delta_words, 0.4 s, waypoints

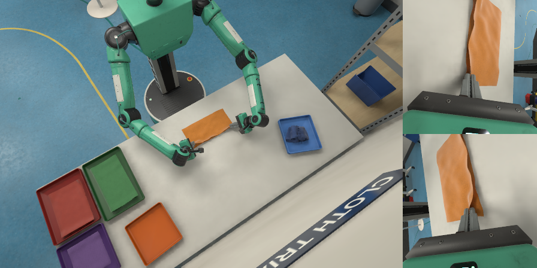R -68 1205 392, 23 77 59, 38 48 -79, 2. L 168 1207 507, -61 77 18, -38 -48 79, 2. Base. Camera 2015, -1 94 35, 100 1 0

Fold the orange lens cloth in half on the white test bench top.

R left 1 up 2 near 4 tipnear 3 ccw 1 tipleft 2 open 20 L right 4 up 1 near 1 tipnear 3 ccw 1 tipleft 2 open 20 B500500500
